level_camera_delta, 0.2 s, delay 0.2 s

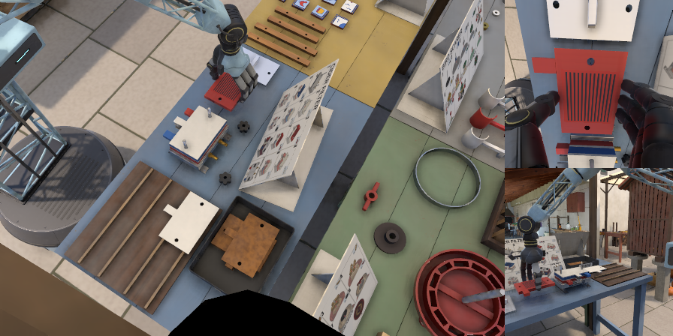R -41 1145 839, -1 100 0, 86 1 -51, 104, tips 0 -65 177, 30 63 179, 0 63 179, -30 63 179. Base. Camera 1222, 3 91 41, 100 -3 0

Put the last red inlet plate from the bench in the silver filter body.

R483419467500500500485t500521500i500488500m500488500r500487500 B500500500
